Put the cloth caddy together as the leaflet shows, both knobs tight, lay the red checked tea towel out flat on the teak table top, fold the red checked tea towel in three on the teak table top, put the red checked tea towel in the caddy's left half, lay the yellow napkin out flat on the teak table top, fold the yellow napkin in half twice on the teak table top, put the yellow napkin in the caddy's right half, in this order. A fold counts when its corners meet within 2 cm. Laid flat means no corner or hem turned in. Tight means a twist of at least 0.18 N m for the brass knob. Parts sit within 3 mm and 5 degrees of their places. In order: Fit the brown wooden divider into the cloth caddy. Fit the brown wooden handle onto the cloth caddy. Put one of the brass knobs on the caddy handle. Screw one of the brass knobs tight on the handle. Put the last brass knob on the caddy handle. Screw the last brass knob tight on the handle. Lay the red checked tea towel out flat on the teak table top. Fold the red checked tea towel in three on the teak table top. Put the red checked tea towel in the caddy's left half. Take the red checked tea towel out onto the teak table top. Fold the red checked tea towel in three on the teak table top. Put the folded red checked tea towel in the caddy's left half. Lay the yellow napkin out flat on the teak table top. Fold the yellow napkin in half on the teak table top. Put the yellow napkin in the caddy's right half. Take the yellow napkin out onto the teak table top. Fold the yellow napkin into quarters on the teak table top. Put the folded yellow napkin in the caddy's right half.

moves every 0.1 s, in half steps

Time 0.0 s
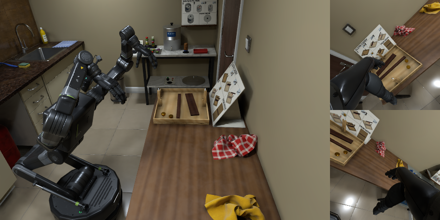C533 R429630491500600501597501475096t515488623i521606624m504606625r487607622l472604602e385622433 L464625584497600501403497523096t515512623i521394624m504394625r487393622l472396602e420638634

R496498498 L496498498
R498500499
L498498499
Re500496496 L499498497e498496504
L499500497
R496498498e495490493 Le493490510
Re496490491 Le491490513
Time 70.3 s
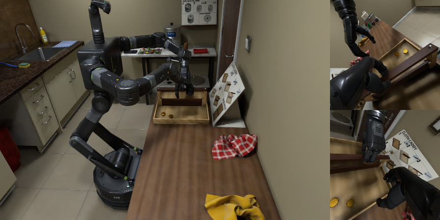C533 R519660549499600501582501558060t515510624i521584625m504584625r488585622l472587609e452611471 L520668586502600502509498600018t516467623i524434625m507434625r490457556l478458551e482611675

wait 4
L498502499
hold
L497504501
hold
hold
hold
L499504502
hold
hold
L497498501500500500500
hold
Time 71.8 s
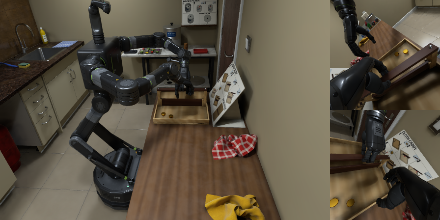C533 R519659549499600501582501558060t515510624i521584625m504584625r488585622l472587609e452611471 L520668586503600502509498600018t516468623i523434625m507434625r490457556l478458551e482611676

hold
hold
L497498501
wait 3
Lt501482494i499510497m499508497
Lt500495498i500503499m500503499
Lt500501500i500499500m500499500
Lt500501500i500499500m500499500
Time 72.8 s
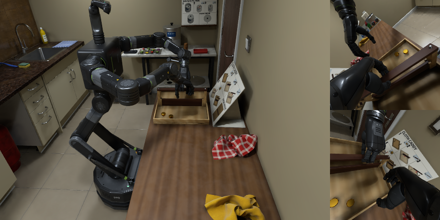C533 R519659549499600501582501558060t515510624i521584625m504584625r488585622l472587609e452611470 L520668586503600502509498600022t516470624i524433625m507433625r490457556l478458551e482611676

Lt500501500i500498500m500498500
Lt500502500i500498500m500498500
Lt500508500i500494500m500494500r500501502l500501501
Lt500513500i500490500m500491500r500502504l500502504
Li500493500r500504505l501503504
Lr500502506l501501505
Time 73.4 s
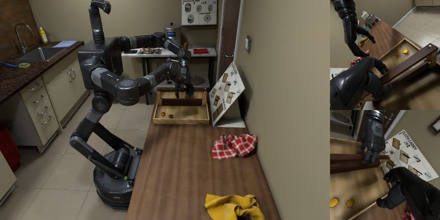C533 R519659549499600501582501558060t515510624i521584625m504584625r488585622l472587609e452611470 L520668586503600502509498600042t516481624i524423625m507424625r490459559l478460554e482611676

Lt499502501r500500504
Lr500499503l500500503
Lr500500502l500501502
Lr500500502l500500502
Lr500500502l500500502
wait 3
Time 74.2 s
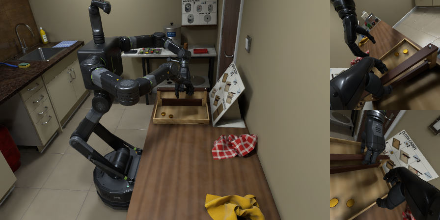C533 R519659549499600501582501558060t515510624i521584625m504584625r488585622l472587609e452611470 L520668586503600502509498600045t515483625i524423625m507423625r490459566l478461560e482611676

Rt500497501i499504501m500494498r500498500
Rt500490501i497511501m500475487r500483494l501491501
Rt500483500i495514500m501464469r501465478l505467493
Rt500482498i495513499m502468456r502460456l507452471
Ri497511498m502484464r502474454l504464456
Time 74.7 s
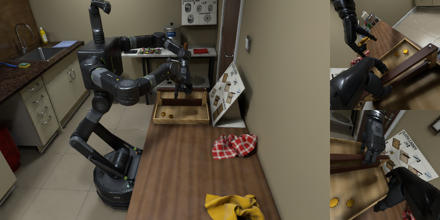C533 R519659549499600501582501558067t515491624i516601625m505545587r489543588l478544592e452611470 L520668586503600502509498600045t515483625i524423625m507423625r490459566l478461560e482611676

Rr501491468l502486460
Rm500500493l500499479
Rm500500498r500500496l500501492
R496498500t500501500i499499500 L497496501t500501500i500499500
R490502502i499500500l501500498 L500488500
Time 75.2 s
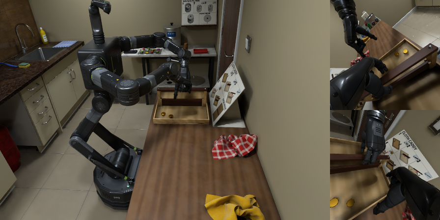C533 R518659549499600501582501558069t515489623i515602625m506544574r490540567l478539560e452611470 L520668586503600502509498600046t515483625i524423625m507423625r490459566l478461560e482611676

R480510503t500502501i499498501l501500499 L500478500t500502500i500498500m500498500
R471518503t500503501 L500464500
R465524502t500507501i500497500 L498456504502498501500t500503500i500498500m500497500
R461528502t500506502i500497501 L502460514502490501500t500503500i500498500
R460534504t500512502i500490502m500500498r500501498l500501498 L504472527502480501500i500498500m499498500
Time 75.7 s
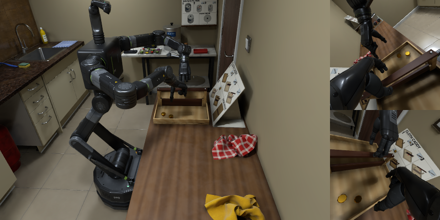C533 R511665549499600501582500558061t515495625i515599626m506544574r490540566l479539560e449613468 L520660588502600503505497600052t515487625i524420625m507420625r490459566l478461560e482607677

R460538504t500504500i500495500m500499500r500500499l500501500 L510482550501474503500t500503500i500497500m499497500
R464538504t500505499i500494499m500500501 L515486566499470502500i500497500e471484551
R470540502t500500499i500500499m500500501r500500501l500500501 L517490576499470502500t500504500i500496500m500497500
R474540502t500507501i501493501m500500498r500500499l500500499 L515490575500470500500
R477542501t500501500i500498500m500500499r500500501l500499500 L515496571502472501500t501503500i500497500m500497500
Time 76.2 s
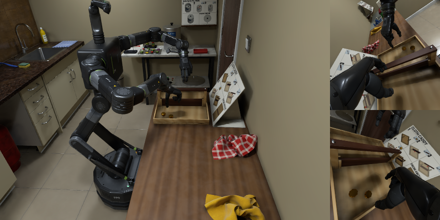C533 R503675550499600501582500558047t515504625i515589626m506543573r490540565l478540559e446618466 L524657605500600503479497598060t514491625i524415625m506416625r490459566l478461560e474604689

R479542501t500505499i500494499 L515498566502474501500t501503500i500497500m500497500
R482544500t500506499i500493499m500500501r500500501 L512498563500476500500t500503500m500497500
R484544501t500509500i500491500 L511496565500476500500t500503500i500497500m500497500e467492537
R489542499t500504500i500494500 L510496559500478500500
R492538498t500503500i500495500 L510496550500480500500t500502500i500498500m500498500
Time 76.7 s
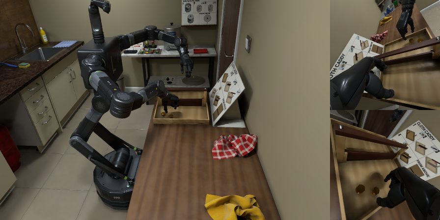C533 R500687550499600501582501558035t515512625i515579625m506543574r490540566l478539560e443624466 L528657621499600503460497592068t515494625i524412625m506412625r490459566l478461560e466603698

R494532499t500502500 L506498539501484498500
R496520500t500503500 L504498527501490498500
R498510499t500503500 L500496513500494500500
Rt500503500i500496500r500500499
Rt501508499i501491499m500500497r500500497l501501498
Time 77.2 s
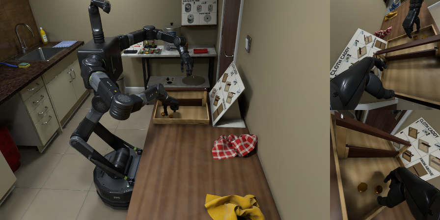C533 R500691549499600501582501558029t515516625i515575625m506543574r490540566l478539560e443627466 L529657626499600503453497588069t515495625i524411625m506411625r490459566l478461560e463603701

Rt500501500i500501500m500500501r500501500l501500500 L498498499
Rm500500501r500500501
Rl500500501
hold
R497498501
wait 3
R497500501
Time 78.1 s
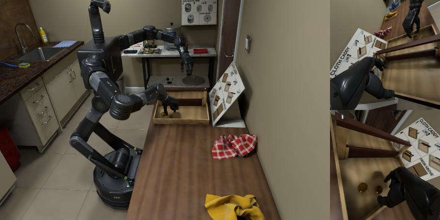C533 R500691550499600501582501558029t515516625i515577625m506543574r490540566l479539560e443627466 L529657625499600503454497589069t515495625i524411625m506411625r490459566l478461560e463603701

R499504502t500501500i500499500
R499510502
R500514500e505502503
R500516500 L496498498
R500516500499500497500t500501500i500499500
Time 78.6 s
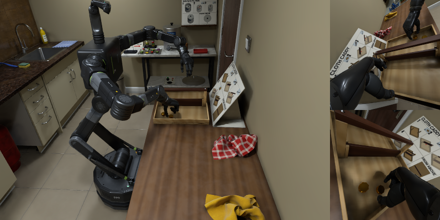C533 R500694550499600501582501558028t515517625i515576625m506543574r490540566l479539560e444628467 L529657625499600503454497589069t515495625i524411625m506411625r490459566l478461560e463603701

R497516501
R497516501
R500512500
R500508500
R497504501
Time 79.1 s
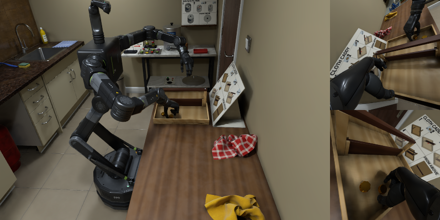C533 R500698550500600500582500558027t515518625i515576625m506543574r490540566l479539560e444630468 L529657625499600503454497589069t515495625i524411625m506411625r490459566l478461560e463603701

hold
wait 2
Rt500503500i500497500
hold
Rt500508499i500492499m500500498r500500498l500500499
Rt500502500i500499500m500501500r500501500l501500500
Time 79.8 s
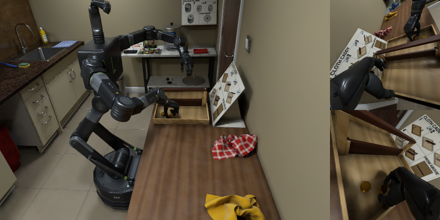C533 R500698550500600500582500558022t516521625i515572625m506543574r490540566l478539559e444630468 L529657625499600503454497589069t515495625i524411625m506411625r490459566l478461560e463603701

Rt500506499i500494499m500500499r500500499l500500499
Rt500509498i501491498m500500497r500500497l501500497
Rt500514497i501487497r500500497
Rt501511498m500500497r500500497
Rt501508499i501493499m500500497r500500497l501501498
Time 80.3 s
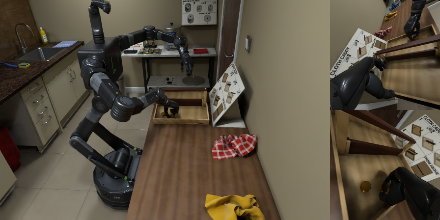C533 R500698550500600500582500558013t515527624i515567624m506543570r490540562l479539556e444630468 L529657625499600503454497589069t515495625i524411625m506411625r490459566l478461560e463603701

Rt501510498i501490498m500500497l500500498
Rt501511497m500500497r500500497l500500498
Rt501513497i501487497m500500497r500501497l500500498
Rm500500497l500501498
Ri502487497m500500497r500501498l500501498
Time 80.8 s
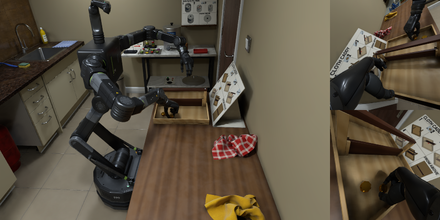C533 R500698550500600500582500558013t515527624i515566625m506543565r490541558l479540553e444630468 L529657625499600503454497589069t515495625i524411625m506411625r490459566l478461560e463603701

hold
Rm500501498r500501498l500501499
R498492499
R499480497
R501464498m500501500r499502499l500501499
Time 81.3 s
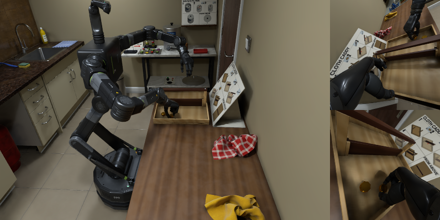C533 R500696550500600500582500558013t515527624i515566625m506544563r490542556l478541551e444629468 L529657625499600503454497589069t515495625i524411625m506411625r490459566l478461560e463603701

R501450498
R503442499
R504440500
R512440504
R522444509e520468508
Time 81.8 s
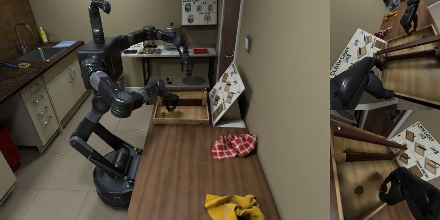C533 R502683550500600500582500558014t515527624i515566625m506545563r490543555l478542551e445623467 L529657625499600503454497589069t515495625i524411625m506411625r490459566l478461560e463603701

R536448514
R547448518
R554452521
R560454524
R564458524
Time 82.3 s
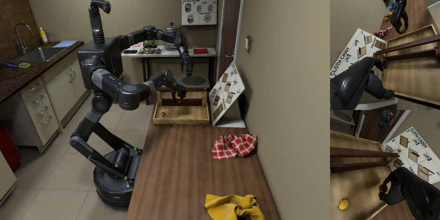C533 R514671555500600500582500558014t515527624i515566625m506545563r490543555l478542551e453617473 L529657625499600503454497589069t515495625i524411625m506411625r490459566l478461560e463603701

R566462525
R564464524
R557470525e536482544
R554472526
R554474530
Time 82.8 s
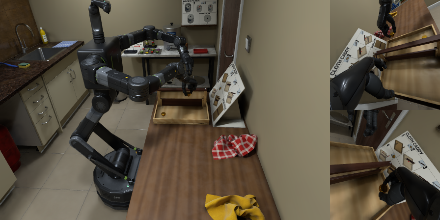C533 R530664562499600500582500558014t515527624i515566625m506545563r490543555l478542551e463613484 L529657625499600503454497589069t515495625i524411625m506411625r490459566l478461560e463603701

R555478533500502500500
R556480536
R555482538501504498500
R554484539
R552486538501502498500
